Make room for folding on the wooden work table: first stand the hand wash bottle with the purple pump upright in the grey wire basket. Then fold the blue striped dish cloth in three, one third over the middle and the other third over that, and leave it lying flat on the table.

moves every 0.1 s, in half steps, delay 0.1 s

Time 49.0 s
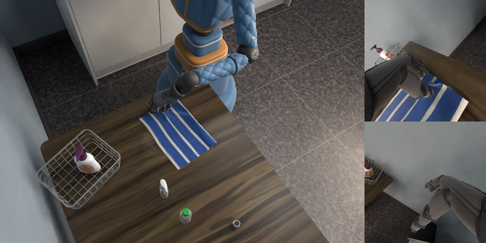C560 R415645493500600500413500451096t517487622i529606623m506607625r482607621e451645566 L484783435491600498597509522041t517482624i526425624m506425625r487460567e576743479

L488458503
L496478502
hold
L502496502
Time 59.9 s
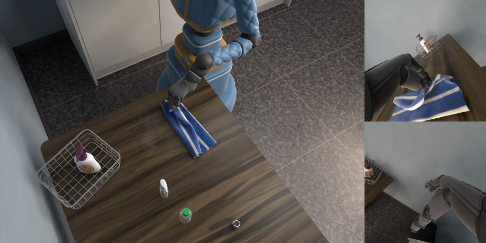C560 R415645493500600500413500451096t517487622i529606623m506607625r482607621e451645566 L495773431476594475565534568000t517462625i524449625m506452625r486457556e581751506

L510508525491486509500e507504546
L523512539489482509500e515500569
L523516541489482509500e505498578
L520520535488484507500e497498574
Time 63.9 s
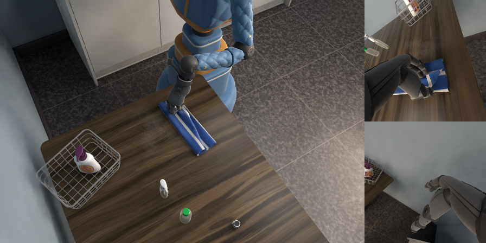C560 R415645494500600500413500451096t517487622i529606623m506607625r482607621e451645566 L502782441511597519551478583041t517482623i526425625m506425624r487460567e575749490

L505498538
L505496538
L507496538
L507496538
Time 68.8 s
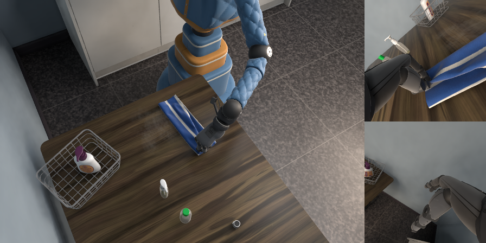C560 R415645493500600500413500451096t517487622i529606623m506607625r482607621e451645566 L529784391500600501578499563000t517464624i524449625m506448625r487460566e587734471

Lt500493500
Lt500492499
Lt501490497i500504499m500505497
Lt502483494i499508497m500508495r500499498
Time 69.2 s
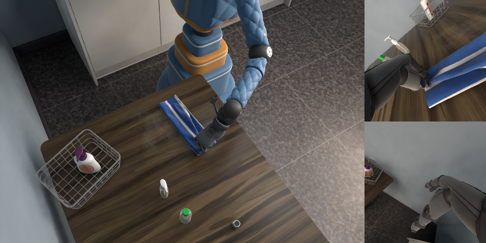C560 R415645493500600500413500451096t517487622i529606623m506607625r482607621e451645566 L529784391500600501578499563000t516462625i524450625m506451626r487460566e587734471

Lt503476490i499512495m500512493r500500497
L500488502r500500497
L500480502r500500497
L500474502r500500497
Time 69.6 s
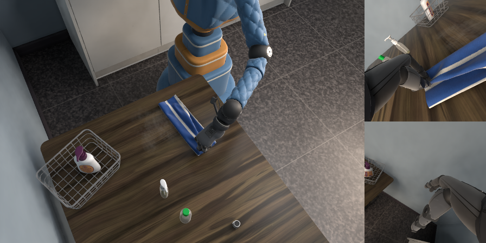C560 R415645493500600500413500451096t517487622i529606623m506607625r482607621e451645566 L529783391500600500578500563000t516461624i524451624m506451626r487460563e587734470

L500474502r500500497
L500472500r500500497
L500474500
L500480502r500499498
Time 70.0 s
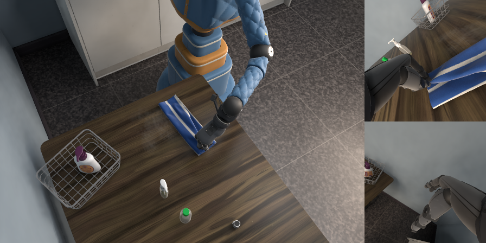C560 R415645493500600500413500451096t517487622i529606623m506607625r482607621e451645566 L529779390500600500578500563000t516461624i524451624m506451626r487460560e588733470

L500490504r500499498
hold
Lr500499499
Lr500499499
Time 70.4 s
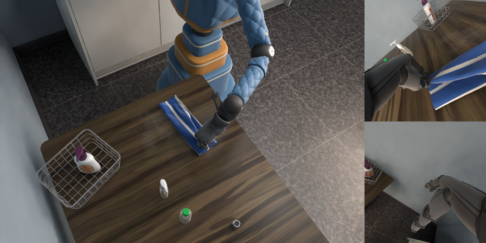C560 R415645493500600500413500451096t517487622i529606623m506607625r482607621e451645566 L529777390500600500578500563000t516461624i524451624m506451626r487458557e588732469

Lr500499499
Lr500499499
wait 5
L513490509505500492500
L523484516513500483500
L529484520517500479500
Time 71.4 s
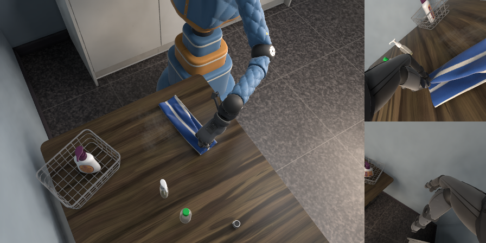C560 R415645493500600500413500451096t517487622i529606623m506607625r482607621e451645566 L531775392506600505578492562000t516461624i524451624m506451626r486457556e589730468

L532490522518500477500
L529496520518500477500
L525502520518500477500
L523502518519500479500
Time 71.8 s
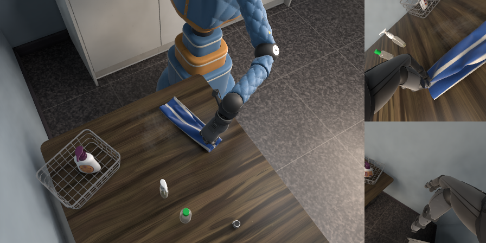C560 R415645493500600500413500451096t517487622i529606623m506607625r482607621e451645566 L537775396521596517575473560000t516461624i524451624m506451626r486457556e590726464

L521502515515500483500
L513500509507500489500
Lm500507496
hold
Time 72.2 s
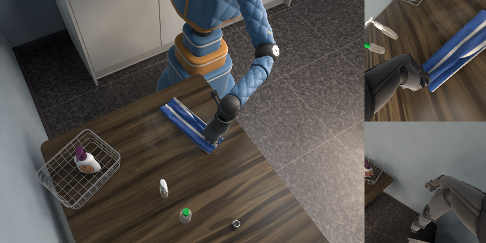C560 R415645493500600500413500451096t517487622i529606623m506607625r482607621e451645566 L541776399532591525571459557000t516457623i524450625m506455624r486457556e589723461

Lt501501501i500499500m500494501r500501503
Lt501501500r500502506
Lr500502507
Lt501496499i500504499m500499500r500501506
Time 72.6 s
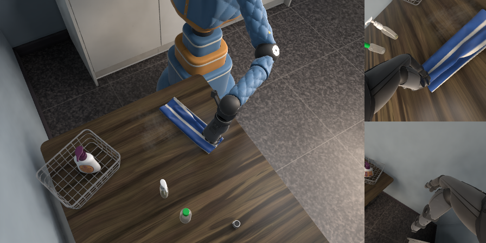C560 R415645493500600500413500451096t517487622i529606623m506607625r482607621e451645566 L541776398532591525571460557000t517457623i524447625m506451624r487459561e589723461

Lt501488496i499508497m500504498r500500501
Lr500499498
Lt501495498i500505498m500500499r500500497
Lr500500499
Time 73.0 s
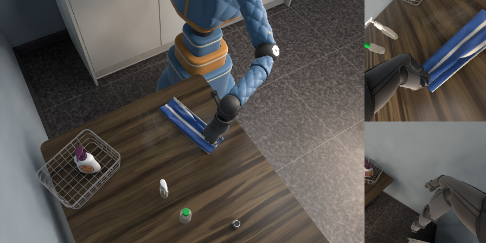C560 R415645493500600500413500451096t517487622i529606623m506607625r482607621e451645566 L541776398532591525571460557000t517456623i524447625m506452624r487459562e589723461

Lt501495498m500501499
Lt502489496i499509497m500504498
Lt502487495i499509496m500505498r500499498
Lt502488495m500504498
Lt501490497i499508497m500503499
Lt502489496m500503498r500500499
Li499509497
Lt501495498i500506498m500501499
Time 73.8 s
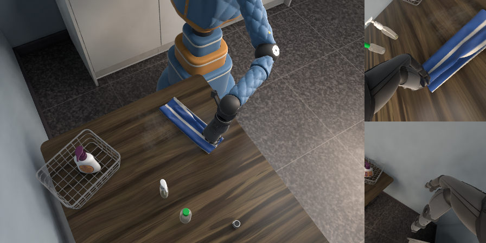C560 R415645493500600500413500451096t517487622i529606623m506607625r482607621e451645566 L541776398532591525571460557000t517455623i524447626m506452623r487458559e589723461

Lt501494498r500500501
Lt501493497i499507497m500502499
Lt501492497i499508497
Lt501491497
Lt501489496i499509497m500504498r500500499
hold
Lt501492497i499507497m500502499
Lt501493497
Lr500500501
Lt501490496i499508497m500503498
Lt502486495i499510496m500505497r500500499
Lt502486494i499511496
Lt502487495i499510496
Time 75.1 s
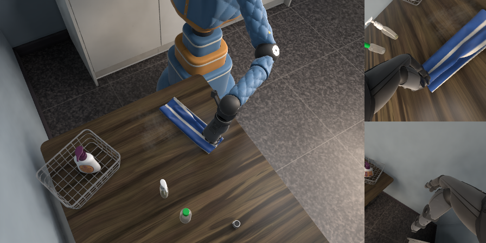C560 R415645493500600500413500451096t517487622i529606623m506607625r482607621e451645566 L541776398532591525571460557000t517455623i524447625m506452623r487458559e589723461

Lt502489496i499509497m500504498
hold
Lt501490496m500503498
Lt501492497i499508497m500502499
Lt501493497r500500501
Lt501492497
Lt501491497i499508497
Lt502489496i499509497m500504498
Lt501490496
Lt501492497i499508497m500502499
Lt501493497i499507497
Lt501492497i499507497
L500496500502494500500t501495498i500505498m500500499r500500501
